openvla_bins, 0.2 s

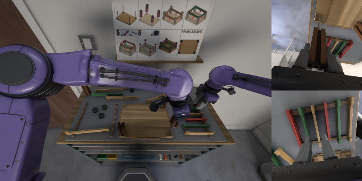R 354 81 558, 0 69 72, -1 72 -69, 26. L 188 114 423, 34 66 67, 1 -72 70, 36. Base. Camera 592, 0 -69 -72

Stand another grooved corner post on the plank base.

128 128 128 128 128 128 72 127 130 131 128 128 128 69 128 128 128
